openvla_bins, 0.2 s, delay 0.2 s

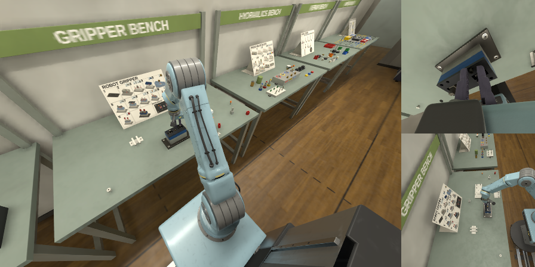R -149 -56 830, 0 69 73, 97 -18 17, 15. Base. Camera 664, 0 -68 -73

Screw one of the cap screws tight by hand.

129 128 127 128 72 68 39 128 128 128
